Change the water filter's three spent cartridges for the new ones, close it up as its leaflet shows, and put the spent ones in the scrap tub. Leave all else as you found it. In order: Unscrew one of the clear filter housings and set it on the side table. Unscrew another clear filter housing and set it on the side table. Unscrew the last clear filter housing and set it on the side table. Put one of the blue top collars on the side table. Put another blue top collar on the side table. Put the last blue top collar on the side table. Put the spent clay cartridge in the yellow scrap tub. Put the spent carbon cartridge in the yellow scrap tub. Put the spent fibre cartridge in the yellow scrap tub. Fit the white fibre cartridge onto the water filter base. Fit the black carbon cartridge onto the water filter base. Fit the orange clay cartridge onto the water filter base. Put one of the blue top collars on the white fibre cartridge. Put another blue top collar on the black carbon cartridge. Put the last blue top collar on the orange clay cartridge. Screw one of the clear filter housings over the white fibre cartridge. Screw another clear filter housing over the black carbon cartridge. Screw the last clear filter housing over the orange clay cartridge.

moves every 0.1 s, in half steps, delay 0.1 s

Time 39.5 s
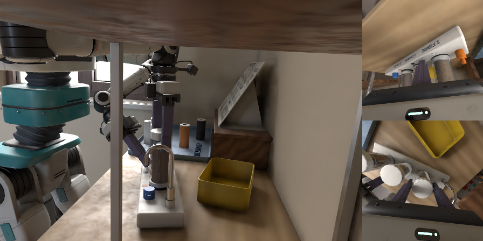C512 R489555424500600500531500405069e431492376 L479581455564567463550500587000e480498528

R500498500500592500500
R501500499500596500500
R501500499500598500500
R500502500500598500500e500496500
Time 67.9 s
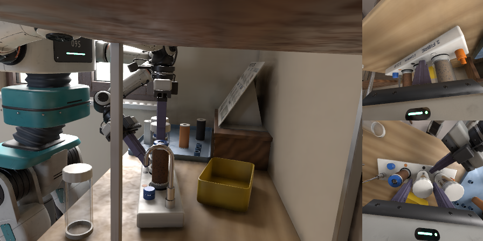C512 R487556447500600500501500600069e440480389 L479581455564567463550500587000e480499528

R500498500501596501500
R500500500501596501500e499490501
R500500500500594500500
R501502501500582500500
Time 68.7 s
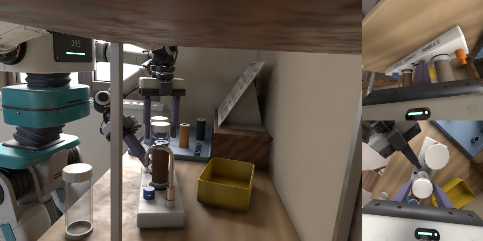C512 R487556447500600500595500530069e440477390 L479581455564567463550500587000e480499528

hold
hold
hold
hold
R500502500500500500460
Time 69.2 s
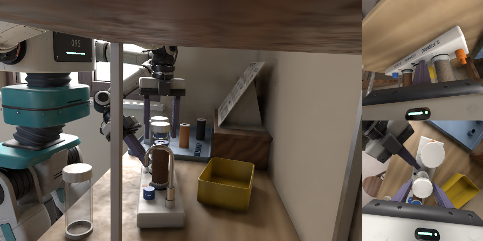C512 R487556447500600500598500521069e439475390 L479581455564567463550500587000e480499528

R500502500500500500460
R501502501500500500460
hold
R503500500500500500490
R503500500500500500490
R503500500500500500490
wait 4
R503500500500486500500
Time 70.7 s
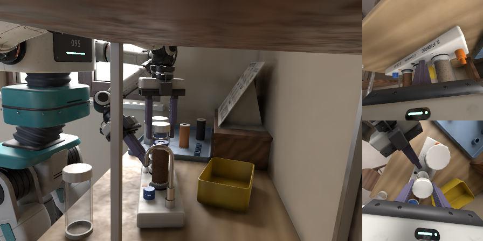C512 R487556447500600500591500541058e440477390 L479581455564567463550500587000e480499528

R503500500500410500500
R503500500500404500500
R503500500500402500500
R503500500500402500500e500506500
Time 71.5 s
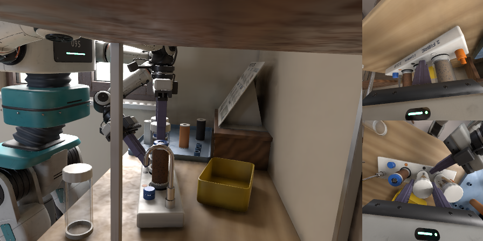C512 R487556446500600500478500598058e440481389 L479581455564567463550500587000e480499528

R503500500500404500500
R503500500500402500500e501506501
R503498500500402500500
R503500500500402500500
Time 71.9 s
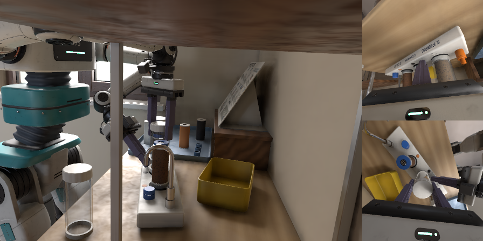C512 R487555446500600500419500559058e440482388 L479581455564567463550500587000e480498528

R501500501500402500500e501504501
R501500501500404500500
R501498501500404500500
R501498501500404500500
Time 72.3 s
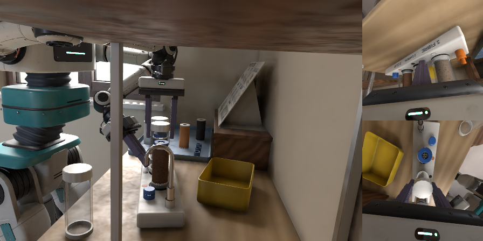C512 R487555446500600500401500489058e440483388 L479581455564567463550500587000e480498528

R501500501500404500500e501500501
R503498500500404500500
R501498499500402500500
R501498499500404500500
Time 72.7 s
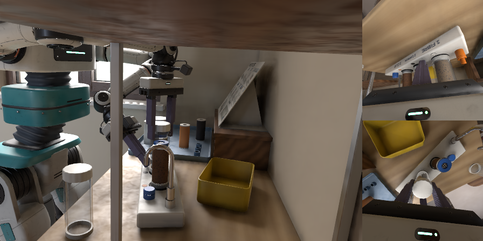C512 R487555446500600500433500426058e440484388 L479581455564567463550500587000e480498528

R501498499500404500500e500500500
R501498499500404500500
R501498499500406500500
R501500499500418500500
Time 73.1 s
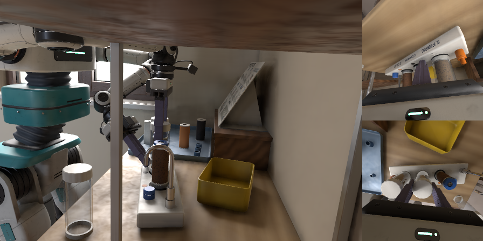C512 R487555447500600500500500400058e440485388 L479581455564567463550500587000e480498528

R503500500500432500500
R501500499500448500500e499496499
R501500499500464500500
R501500499500480500500
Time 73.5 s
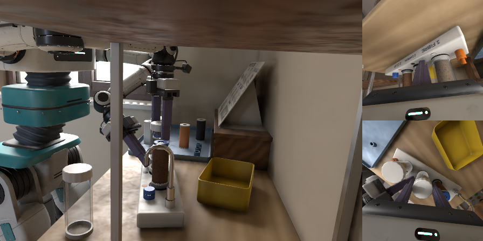C512 R487555447500600500550500413058e440486388 L479581455564567463550500587000e480498528

hold
hold
R501500499500500500514
R501500499500500500511
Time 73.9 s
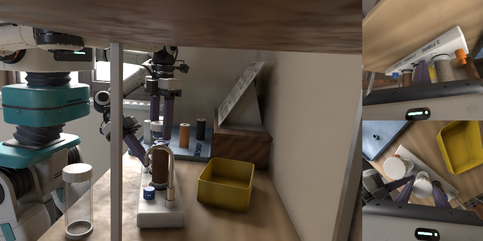C512 R487555447500600500558500418058e440486388 L479581455564567463550500587000e480498528

hold
hold
hold
hold
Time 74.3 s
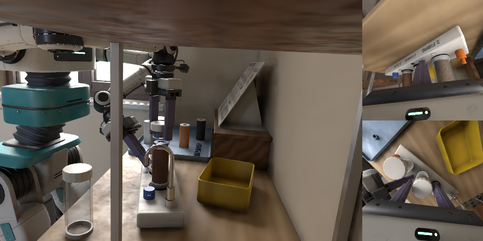C512 R487555447500600500558500418069e440486388 L479581455564567463550500587000e480498528

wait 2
R500500500500514500500
R500500500500530500500
R501502501500546500500
R501502501500560500500
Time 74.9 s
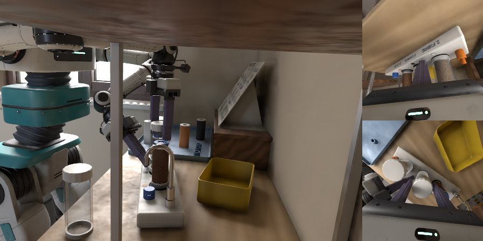C512 R487555447500600500548500412069e440486388 L479581455564567463550500587000e480498528

R500500500500576500500e497492497
R500500500500588500500
R501500499500594500500
R500502500500596500500e499494501
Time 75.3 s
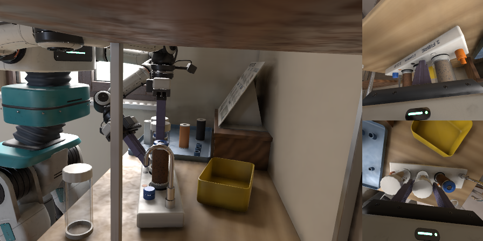C512 R487555447501600500495500400069e440485388 L479581455564567463550500587000e480498528

R501502499500596500500
R500500500500594500500
R503498500500594500500
R501500501500596500500e500490500
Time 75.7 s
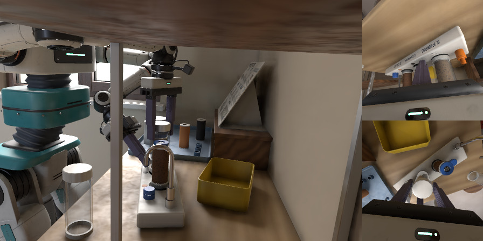C512 R487555447501600500430500428069e440485388 L479581455564567463550500587000e481499528

R500502500500596500500
R500502500500596500500
R500502500501596501500e499494501
R503500500500594500500
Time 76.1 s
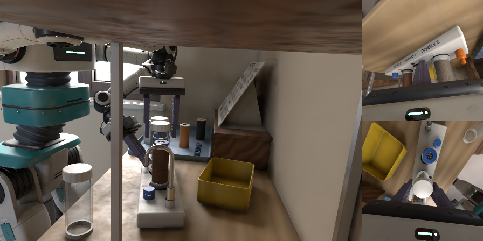C512 R487555447500600499400500493069e440483388 L479581455564567463550500587000e480498528

R501500499500594500500
R501500499500596500500e500490500
R500500500501596501500
R500502500500596500500
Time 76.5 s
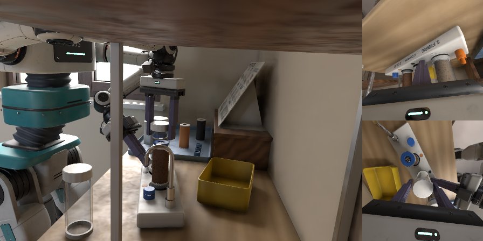C512 R487555446500600499421500561069e440482389 L479581455564567463550500587000e480498528

R500504500500596500500e500492503
R501500501500594500500
R500500500501594501500
R501500499501596501500e499492501
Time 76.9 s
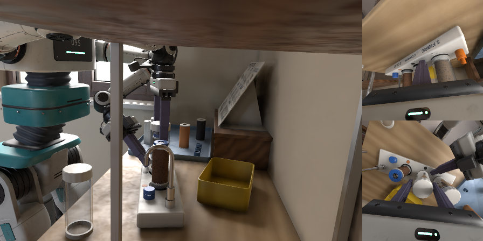C512 R487555447500600499481500598069e440480389 L479581455564567463550500587000e480498528

R501500499500596500500
R501498501500594500500
R500500500500582500500
R500500500500568500500e499488501
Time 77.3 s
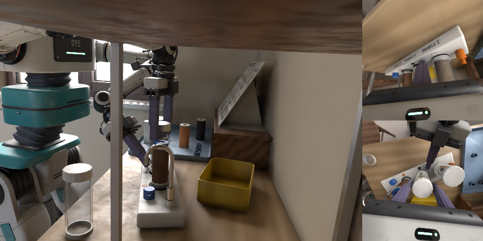C512 R487555447500600500550500586069e440478389 L479581455564567463550500587000e480498528

R500500500500550500500
R500500500500534500500
R500502500500518500500
R501502499500506500500
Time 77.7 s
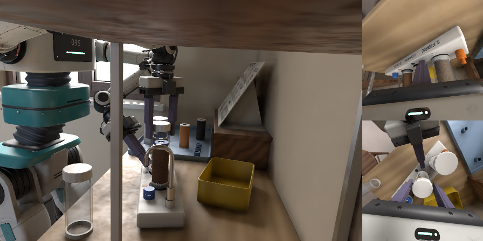C512 R487555447500600500580500560069e440477390 L479581455564567463550500587000e480498528

hold
hold
R501500501
hold
R500500500500500500460
